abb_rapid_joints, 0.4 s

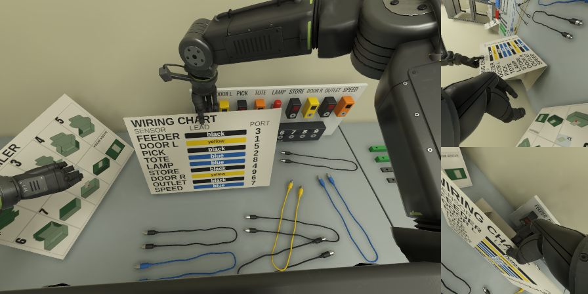R joints 110 10 -115 85 106 -68 64, 496 28 1141, -49 -4 -87, 87 9 -49, 0, tips 14 33 104, 18 43 105, 4 43 103, -11 41 101, -23 40 91. L joints 112 117 -129 128 103 -35 -98, 375 369 1076, 65 12 -75, -18 98 0, 14, tips 13 -21 104, 12 -58 106, 5 -37 63, -8 -34 55, -18 -33 50. Torso joints 872. Base. Head -3 54. Camera 126 -1 1532, 58 -3 -82, -6 -100 0
T_ROB_R: MoveAbsJ [110.0,9.7,-115.1,84.9,105.6,-67.6,63.7], vmax, fine, tool0;
T_ROB_R: g_MoveTo 0.0;
T_ROB_R: Set_thumb [13.8,33.1,103.6];
T_ROB_R: Set_index [18.0,43.2,104.9];
T_ROB_R: Set_middle [3.8,42.7,103.5];
T_ROB_R: Set_ring [-10.7,40.9,100.9];
T_ROB_R: Set_little [-22.9,40.0,91.4];
T_ROB_L: MoveAbsJ [111.9,117.3,-128.6,127.9,103.3,-35.0,-98.1], vmax, fine, tool0;
T_ROB_L: g_MoveTo 13.5;
T_ROB_L: Set_thumb [12.9,-21.1,104.4];
T_ROB_L: Set_index [12.4,-57.8,105.7];
T_ROB_L: Set_middle [5.4,-36.7,62.8];
T_ROB_L: Set_ring [-8.2,-33.7,55.3];
T_ROB_L: Set_little [-17.5,-33.1,49.8];
Set_torso [872.2];
Set_base [0.0,0.0,0.0];
Set_head [-3.3,54.5];

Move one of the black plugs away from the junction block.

T_ROB_R: MoveAbsJ [120.7,27.6,-115.9,111.9,102.2,-64.1,67.5], vmax, fine, tool0;
T_ROB_R: Set_thumb [17.7,65.1,84.6];
T_ROB_R: Set_index [15.6,24.4,94.6];
T_ROB_R: Set_middle [3.9,36.7,100.4];
T_ROB_R: Set_ring [-9.9,37.2,99.0];
T_ROB_R: Set_little [-22.9,39.9,91.3];
T_ROB_L: MoveAbsJ [111.9,117.3,-128.9,127.9,103.2,-34.7,-98.3], vmax, fine, tool0;
T_ROB_L: g_MoveTo 13.9;
T_ROB_L: Set_thumb [12.9,-20.5,104.7];
T_ROB_L: Set_index [12.3,-57.5,105.7];
T_ROB_L: Set_middle [5.3,-36.7,63.0];
T_ROB_L: Set_ring [-8.3,-33.7,55.0];
T_ROB_L: Set_little [-17.2,-33.1,49.8];
Set_torso [873.5];
Set_base [-0.1,-0.1,0.0];
